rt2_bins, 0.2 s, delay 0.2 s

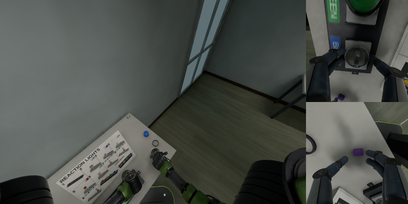R 356 -42 41, 0 0 -100, -98 -22 0, 42, tips 0 -30 146, 12 29 147, -12 29 147. L 227 149 38, -5 0 -100, 70 72 -3, 53, tips 0 35 145, 12 -35 147, -12 -35 147. Base. Camera 109 -4 1025, 66 -4 -75, -6 -100 0

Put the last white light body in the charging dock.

0 127 127 124 128 128 128 171 128 128 128 128 128 128 128 128 128 128 128 128 128 128 128 178 128 128 128 128 128 128 128 128 128 128 128 128
